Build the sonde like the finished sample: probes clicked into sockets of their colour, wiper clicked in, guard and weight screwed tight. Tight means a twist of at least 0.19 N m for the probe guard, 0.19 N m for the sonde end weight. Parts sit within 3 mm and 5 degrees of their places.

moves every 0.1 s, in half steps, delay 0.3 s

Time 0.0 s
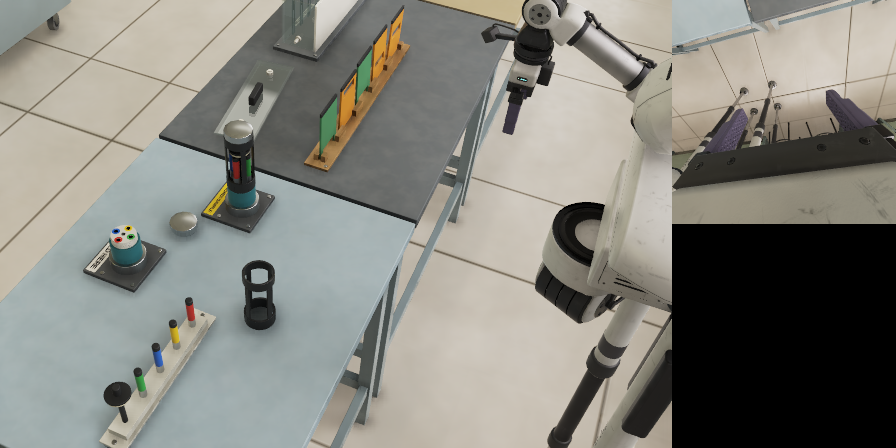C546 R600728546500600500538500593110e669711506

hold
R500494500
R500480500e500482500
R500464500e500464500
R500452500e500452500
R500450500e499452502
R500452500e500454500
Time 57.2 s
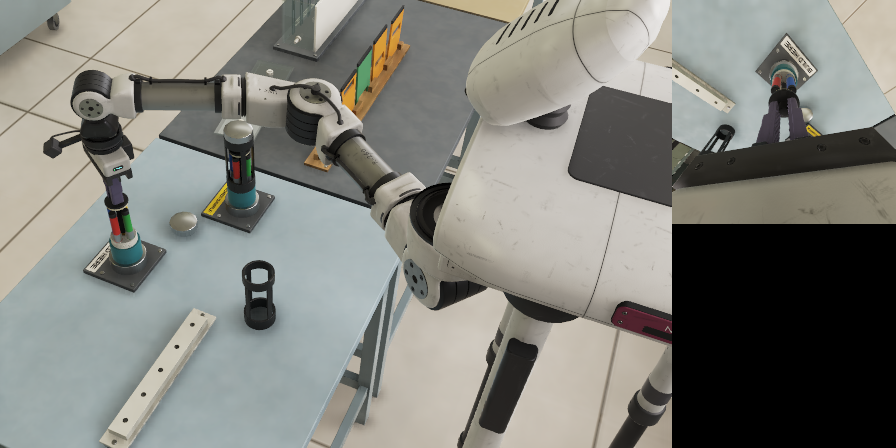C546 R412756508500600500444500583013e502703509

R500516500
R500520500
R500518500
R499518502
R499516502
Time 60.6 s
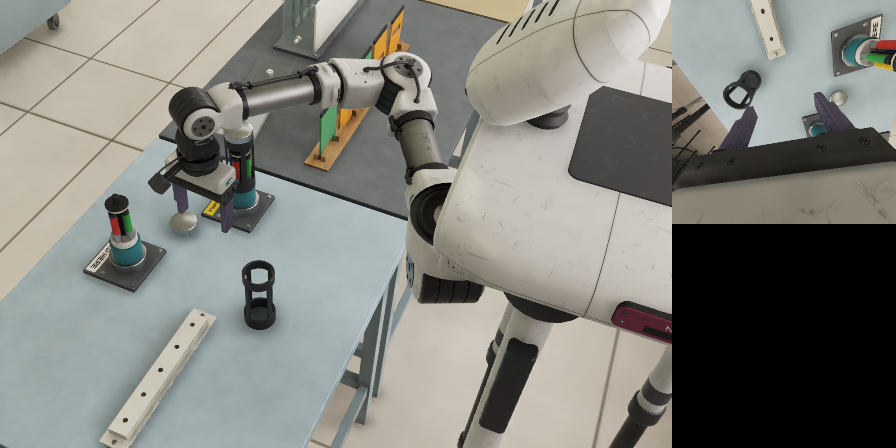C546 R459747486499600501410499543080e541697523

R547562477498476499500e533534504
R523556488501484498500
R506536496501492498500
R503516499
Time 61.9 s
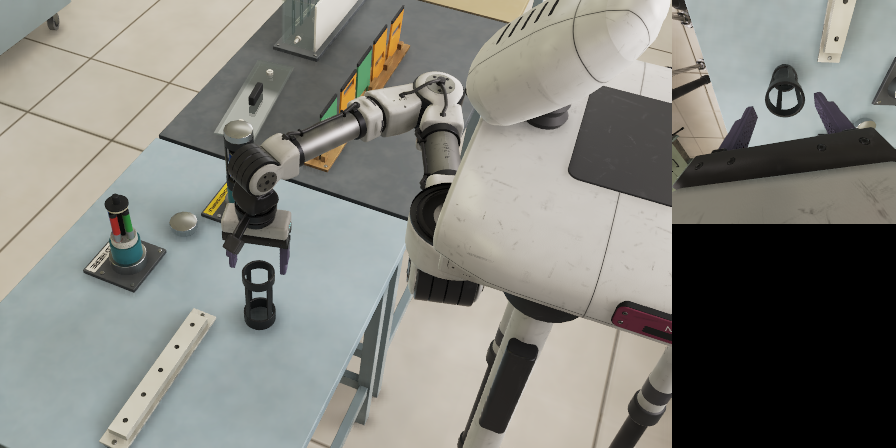C546 R480766476500600500401500515080e556708525

R500530500
R500520500
R500510500
hold
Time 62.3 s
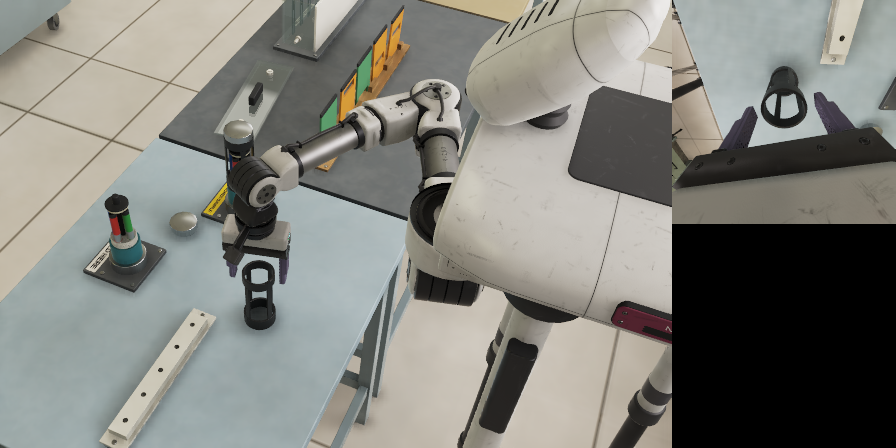C546 R480773476500600500401500515080e556712525

hold
R500500500500500500460
R500500500500500500460
R500500500500500500460
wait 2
R500500500500500500460
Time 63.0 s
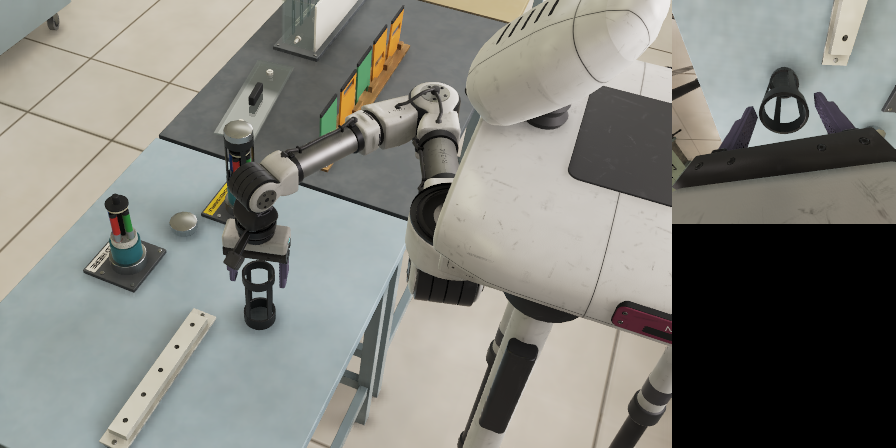C546 R480775476500600500401500515080e556713525

R500500500500500500490
R500500500500500500490
R500498500500500500490
R500494500
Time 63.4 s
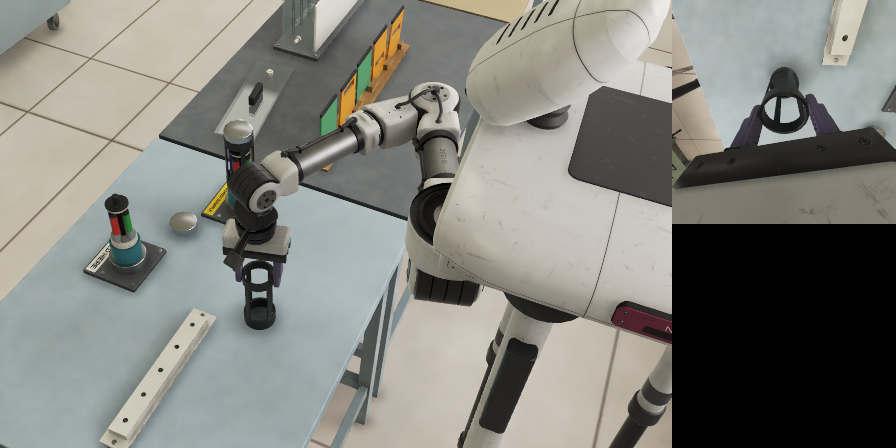C546 R480775476500600500401500515058e556713525

R500488500
R500482500
R500478500
R500482500e502486501
R502488501e503488499
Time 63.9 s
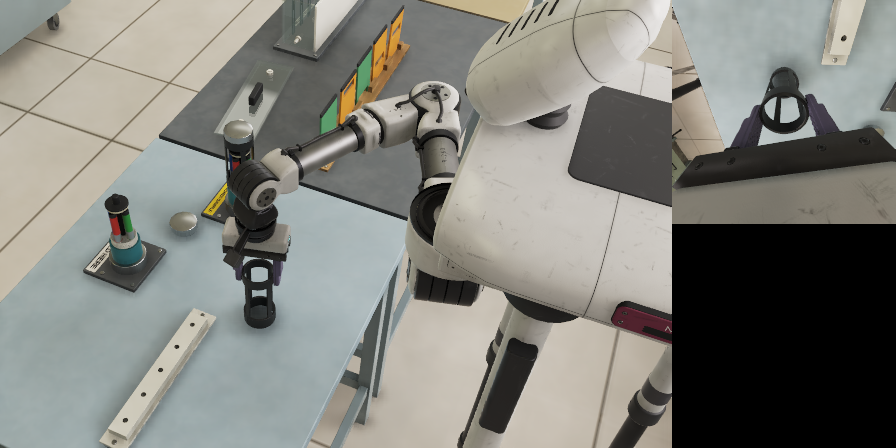C546 R480772476500600500401500515058e556712525

R500494500e502494501
Re502498501
hold
hold
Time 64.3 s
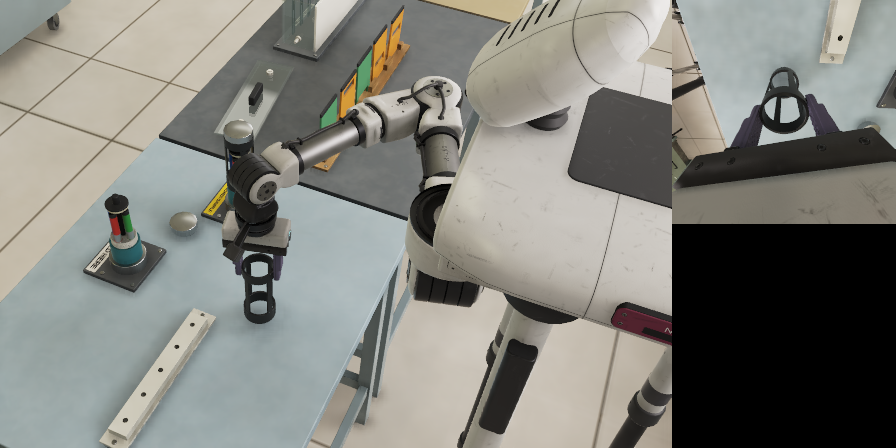C546 R480770476500600500401500515058e556710525

hold
hold
R494474504500492500500
R483448508500484500500
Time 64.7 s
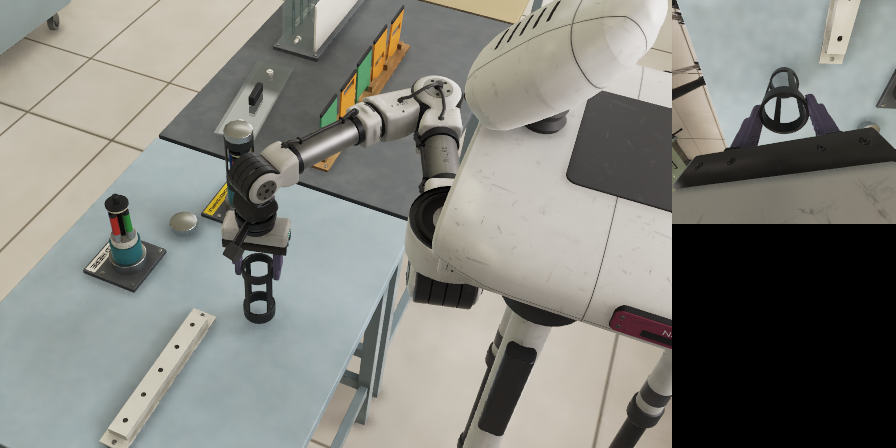C546 R480770476500600500401500515058e556710525

R465430515500478500500
R446426522500474500500
R432426529500472500500e454464495
R429430532500470500500e449466493
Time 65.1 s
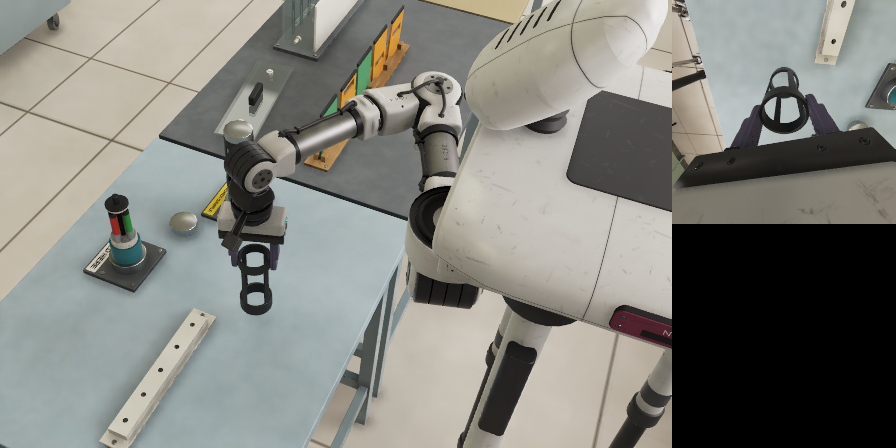C546 R477763477500600500400500507058e555708525

R426434535500470500500e445472491
R424438534499472502500e442474487
R421442535502472501500
R418444536502472501500e438472481
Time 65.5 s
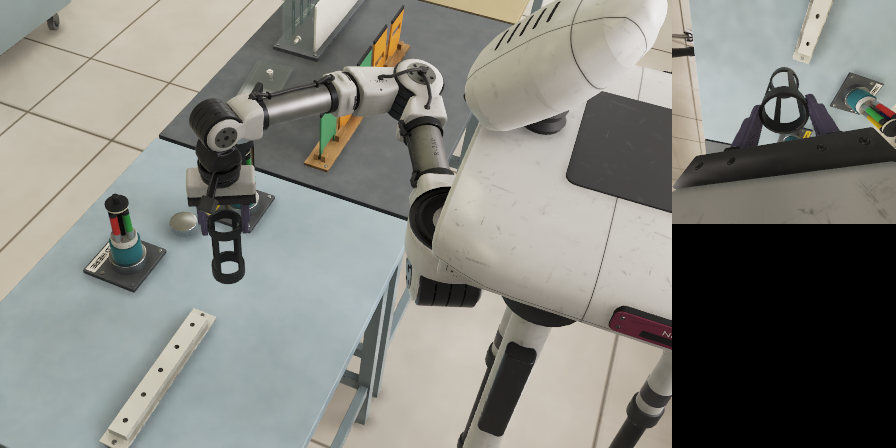C546 R464747484501600500401501486058e545701524

R416446537502470501500e440452473
R416448537501470503500e437456470
R415450539501472503500e433472468
R414456541500472500500e426484465
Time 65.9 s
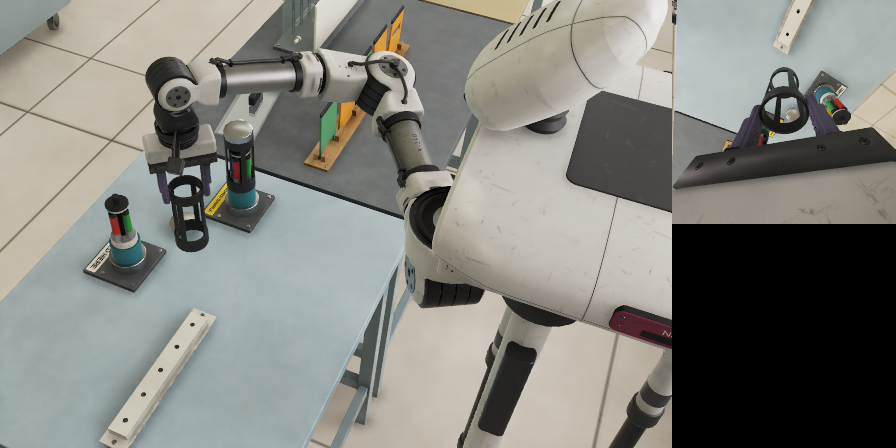C546 R444733493501600500407501463058e529693519

R411460542502472501500e420486458
R410464539502472501500e417490450
R420478537502474501500e426494450
R431492533502478501500e436498452
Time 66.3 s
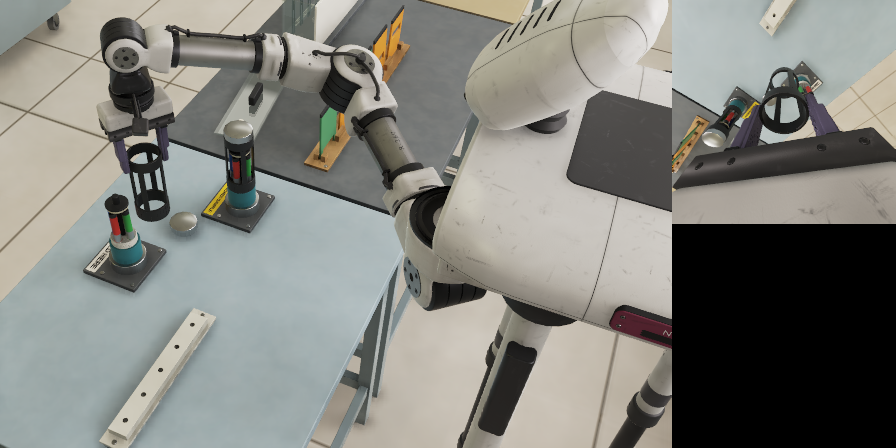C546 R426723501501600499417500444058e513688511

R457510523501488503500
R480526511502496501500
R495526507502500501500
R498514504
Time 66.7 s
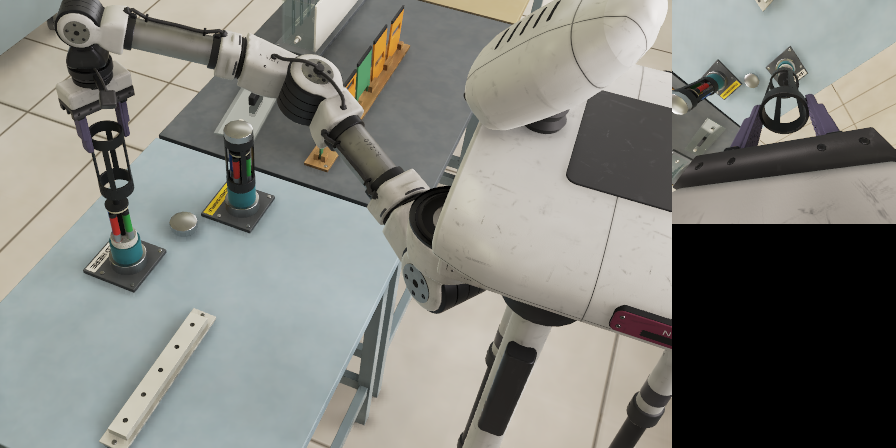C546 R412721507500600499427500432058e499688502

R499506502
hold
hold
hold
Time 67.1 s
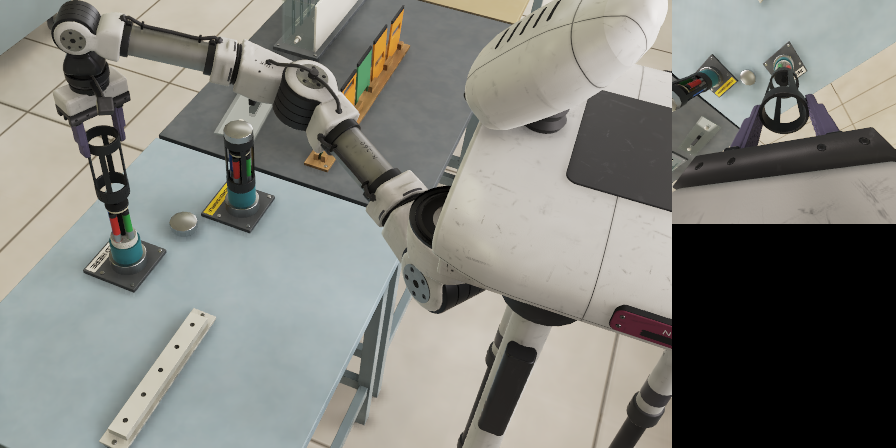C546 R412725508500600500427500432058e499689503

hold
R503522499
R505546498
R504562500
R501562498e509528515
R500562500e508526512
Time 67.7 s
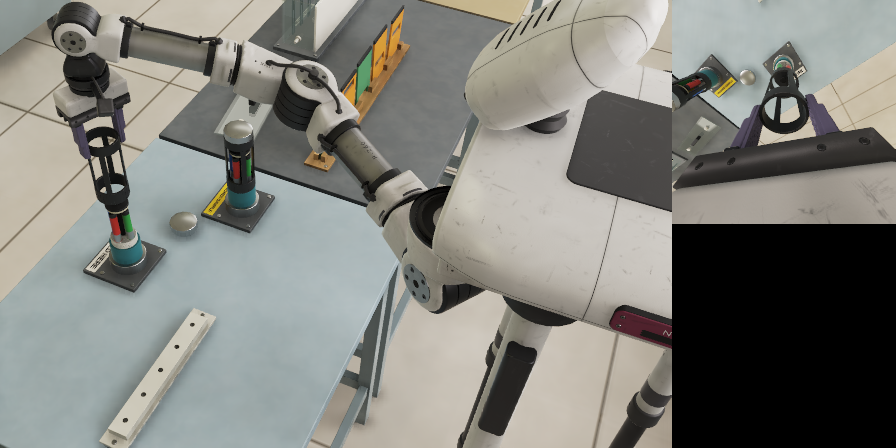C546 R412728508500600500427500432058e500692505

R500562500e506528511
R500558500e507528510
R500550500e508524508
R500532500
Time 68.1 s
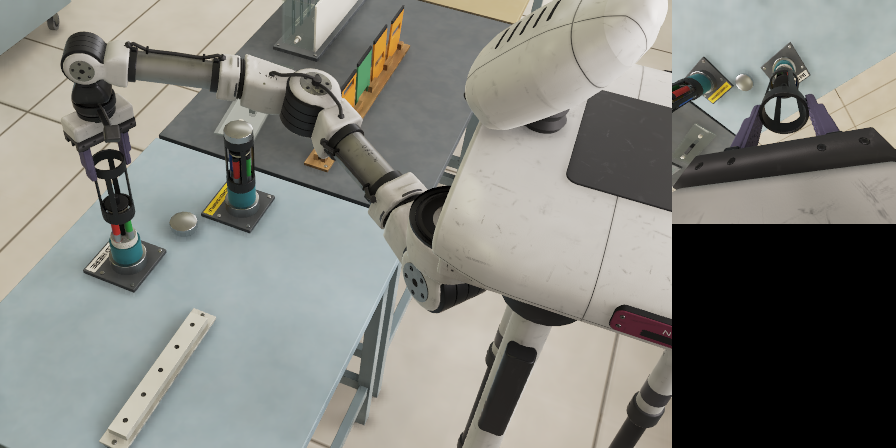C546 R412739508500600500427500432058e501697507

R502514501
R502504501
R500502500
hold
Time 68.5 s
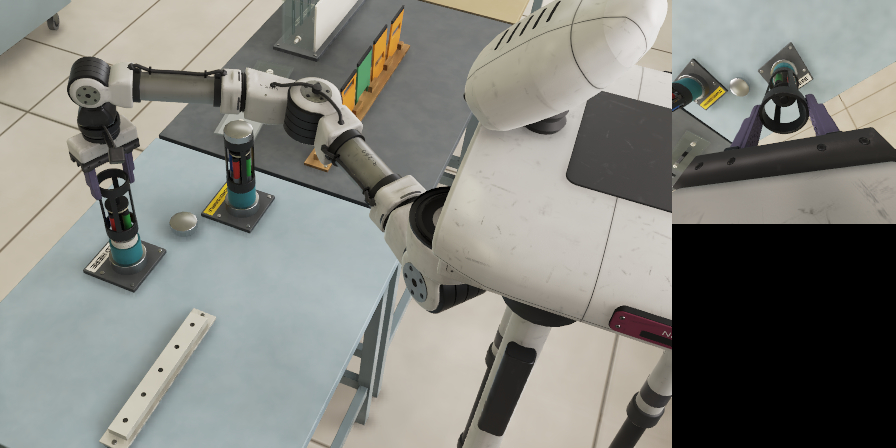C546 R412750508500600500427500432058e502702509

hold
hold
hold
hold
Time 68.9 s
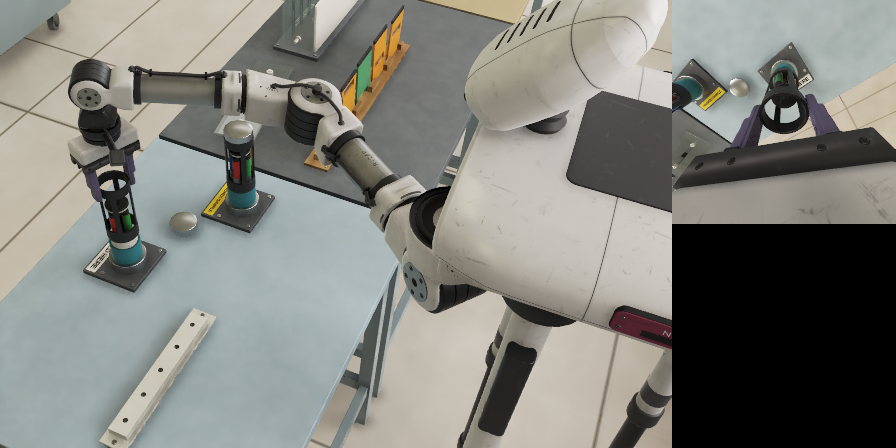C546 R412751508500600500427500432058e502702509

R499504502500498500500
R499510502500492500500
R499512502500480500500
R498508499500470500500
R498504499500464500500
R500504500500462500500
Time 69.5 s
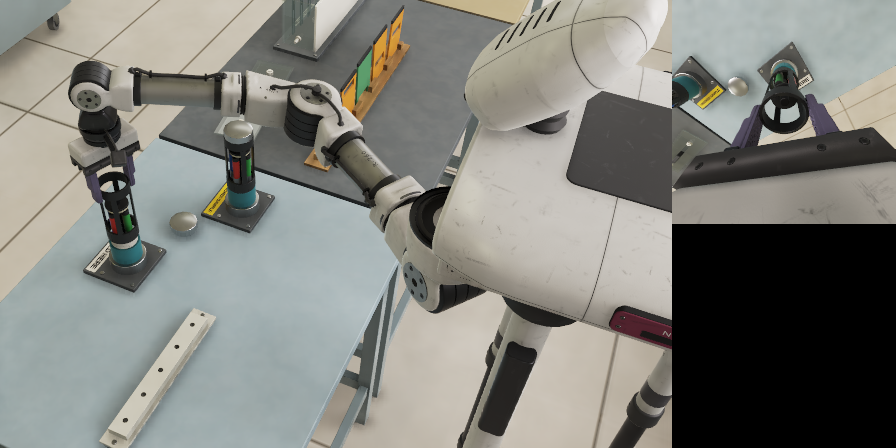C546 R412752508500600500430500429058e502703509

R500504500500462500500e500496500
R500504500500462500500
R500502500500464500500
R500504500500470500500
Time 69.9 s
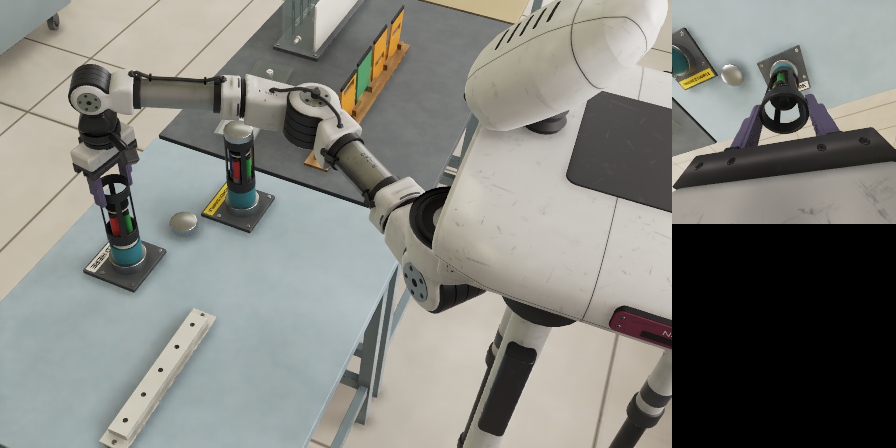C546 R412753508500600500454500411058e502704509

R500502500500482500500
hold
hold
R500504500
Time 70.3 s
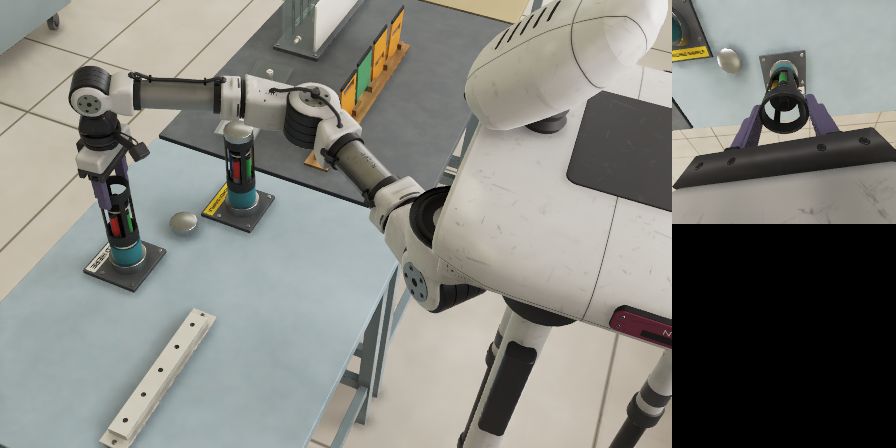C546 R412754508500600500474500403058e502705509

R500508500500508500500
R500506500500544500500
R500504500499586502500e501498503
R500506500500608500500
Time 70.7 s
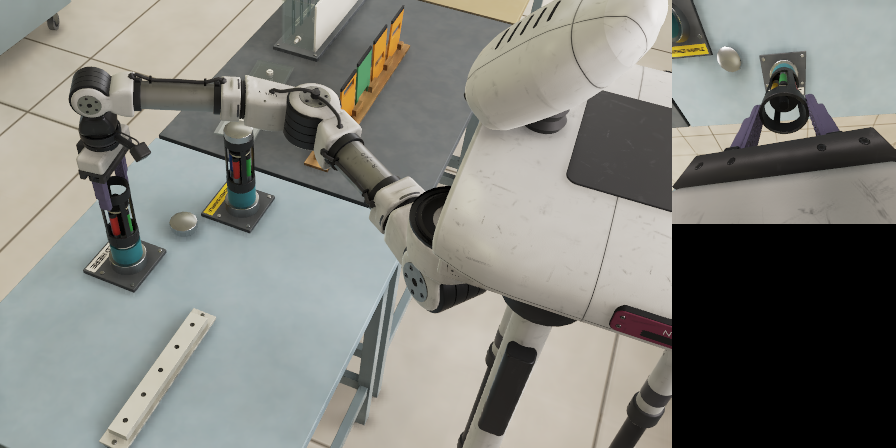C546 R412754508500600500472500404058e502705509

R500506500500612500500e500494500
R500504500500612500500
R499504502500612500500
R499504502500614500500e500496500
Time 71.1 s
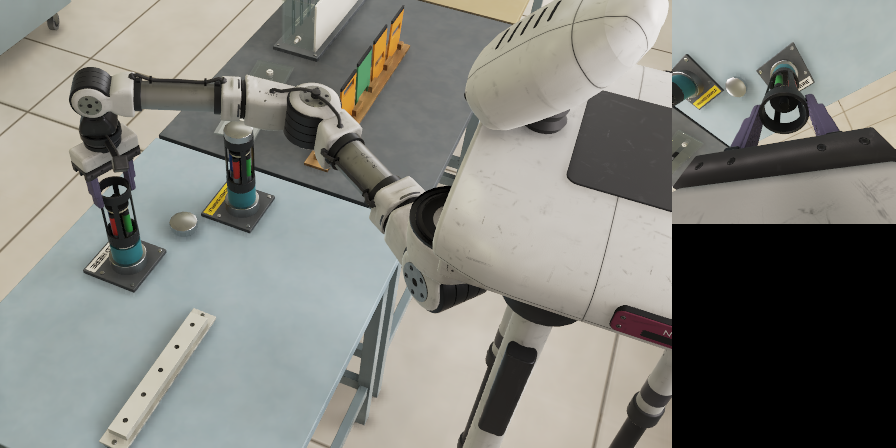C546 R412754508500600500417500444058e502704509

R499504502500614500500
R501504503500612500500e504496502
R502504501500612500500
R502504501500612500500e502492501
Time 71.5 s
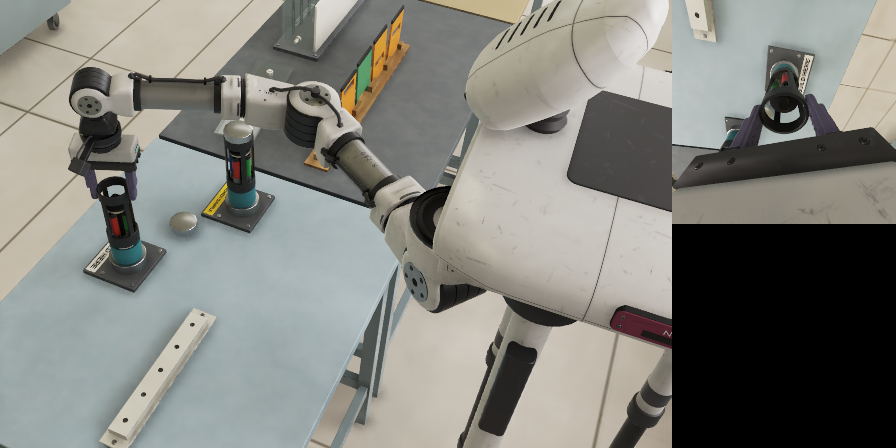C546 R412754508500600500402500522058e502703509

R502504501500612500500
R502504501500612500500
R502504501500612500500e502494501
R502504501500612500500
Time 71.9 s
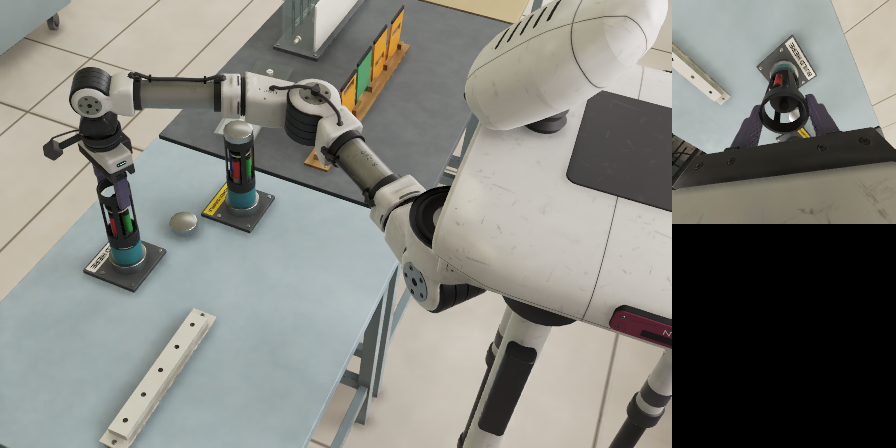C546 R412755508500600500449500586058e502702509

R502504501500612500500e502492501
R502504501500612500500
R502504501500612500500e500494500
R502504501500612500500
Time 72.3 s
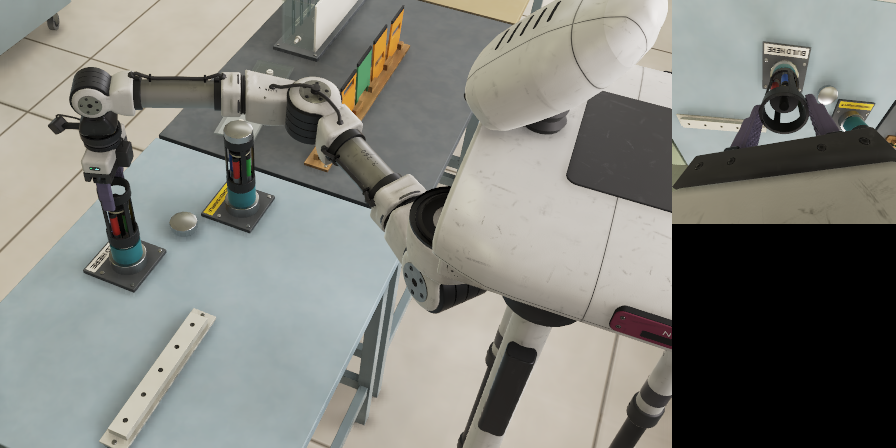C546 R412755508500600500527500596058e502701509

R503502499500612500500e498490499
R503502499500612500500
R503502499500612500500e503488499
R503502499500612500500
